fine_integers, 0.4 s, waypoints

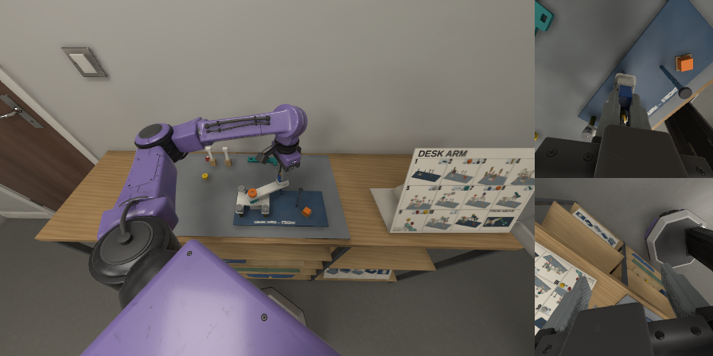R 391 -335 301, 0 0 -100, -99 10 0, 94. L 467 214 143, 0 0 -100, -50 -87 0, 15. Base. Head 34 52. Camera 113 42 617, 52 34 -78, 56 -83 0
39079,-33532,30136,21011,-23344,16,9400,46746,21358,14334,30338,-8052,-54,1477,0,0,0,5892,9013

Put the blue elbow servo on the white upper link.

39072,-33509,30142,21011,-23344,14,9400,46662,21355,13699,30340,-8058,-34,23,-4,1,1,5888,9012
